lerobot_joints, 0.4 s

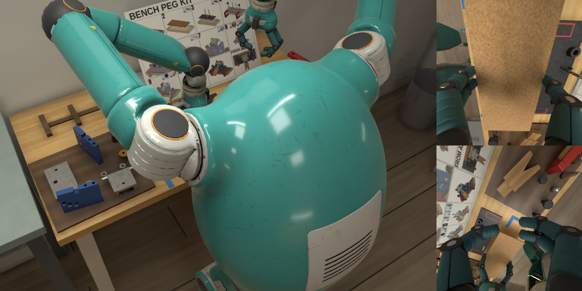R joints 85 77 -58 125 98 -93 -143, 384 -227 202, 0 0 -100, -86 -52 0, 29, tips 0 -24 130, 12 22 130, -12 23 130. L joints 115 37 -105 124 -93 60 108, 311 28 81, 2 1 -100, 100 -2 2, 110, tips 0 65 146, 12 -62 147, -12 -62 146. Torso joints 461. Base. Camera -391 417 934, 54 -37 -75, -53 -85 3
{"right_j1.pos": 84.8, "right_j2.pos": 76.8, "right_j3.pos": -58.3, "right_j4.pos": 124.9, "right_j5.pos": 97.6, "right_j6.pos": -92.6, "right_j7.pos": -143.0, "right_grip.pos": 23, "right_thumb_x.pos": 0.0, "right_thumb_y.pos": -24.0, "right_thumb_z.pos": 129.7, "right_index_x.pos": 11.5, "right_index_y.pos": 22.4, "right_index_z.pos": 130.4, "right_middle_x.pos": -11.5, "right_middle_y.pos": 22.6, "right_middle_z.pos": 130.4, "left_j1.pos": 114.5, "left_j2.pos": 36.8, "left_j3.pos": -104.5, "left_j4.pos": 124.2, "left_j5.pos": -93.3, "left_j6.pos": 60.4, "left_j7.pos": 108.2, "left_grip.pos": 87, "left_thumb_x.pos": 0.0, "left_thumb_y.pos": 65.4, "left_thumb_z.pos": 146.1, "left_index_x.pos": 11.5, "left_index_y.pos": -61.8, "left_index_z.pos": 147.1, "left_middle_x.pos": -11.5, "left_middle_y.pos": -61.6, "left_middle_z.pos": 146.5, "t1.pos": 460.9, "forward.pos": 0.0, "left.pos": 0.0, "turn_left.pos": 0.0}

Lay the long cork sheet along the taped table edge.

{"right_j1.pos": 84.6, "right_j2.pos": 76.7, "right_j3.pos": -58.4, "right_j4.pos": 124.8, "right_j5.pos": 97.6, "right_j6.pos": -92.6, "right_j7.pos": -143.0, "right_grip.pos": 23, "right_thumb_x.pos": 0.0, "right_thumb_y.pos": -24.7, "right_thumb_z.pos": 129.4, "right_index_x.pos": 11.5, "right_index_y.pos": 22.5, "right_index_z.pos": 130.5, "right_middle_x.pos": -11.5, "right_middle_y.pos": 22.8, "right_middle_z.pos": 130.3, "left_j1.pos": 110.5, "left_j2.pos": 25.4, "left_j3.pos": -105.4, "left_j4.pos": 122.0, "left_j5.pos": -101.2, "left_j6.pos": 60.4, "left_j7.pos": 119.9, "left_grip.pos": 76, "left_thumb_x.pos": 0.0, "left_thumb_y.pos": 50.8, "left_thumb_z.pos": 148.4, "left_index_x.pos": 11.5, "left_index_y.pos": -50.4, "left_index_z.pos": 148.2, "left_middle_x.pos": -11.5, "left_middle_y.pos": -50.2, "left_middle_z.pos": 147.9, "t1.pos": 461.2, "forward.pos": -0.1, "left.pos": 0.0, "turn_left.pos": 0.0}
